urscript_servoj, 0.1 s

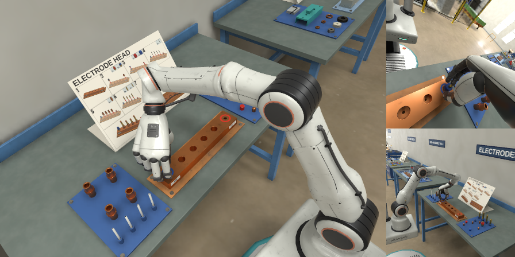R joints -11 28 83 -5 110 -164, 543 200 62, 1 0 -100, -69 72 0, 29, tips 22 41 177, 33 92 178, 9 92 178, -14 57 94, -30 56 84. Torso joints 408. Base. Camera 46 449 826, 54 -41 -73, -66 -75 -7
servoj([-0.1974, 0.4881, 1.4453, -0.0901, 1.9255, -2.8648])
rq_move(200)
set_thumb([0.022, 0.041, 0.177])
set_index([0.033, 0.092, 0.178])
set_middle([0.009, 0.092, 0.178])
set_ring([-0.014, 0.057, 0.094])
set_little([-0.030, 0.056, 0.084])
set_torso([0.408])
set_base([0.000, 0.000, 0.0000])

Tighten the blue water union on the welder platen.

servoj([-0.1942, 0.4875, 1.4462, -0.0872, 1.9226, -2.8582])
rq_move(216)
set_thumb([0.022, 0.047, 0.177])
set_index([0.033, 0.086, 0.178])
set_middle([0.009, 0.087, 0.178])
set_little([-0.030, 0.055, 0.084])
set_base([0.000, 0.000, -0.0001])
